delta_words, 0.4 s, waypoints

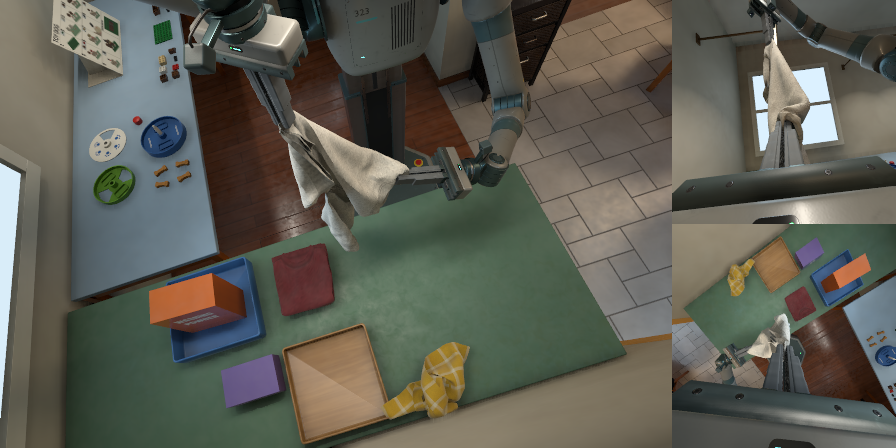R -155 448 371, 0 100 0, -91 0 42, 5. L 27 785 434, -90 -37 -21, -23 0 97, 3. Base. Camera 1244, -15 91 38, 99 16 0

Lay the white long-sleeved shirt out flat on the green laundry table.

R left 46 down 71 near 7 tipaway 1 tipright 5 open 2 L right 41 up 28 away 6 tipaway 6 tipright 28 B500500500
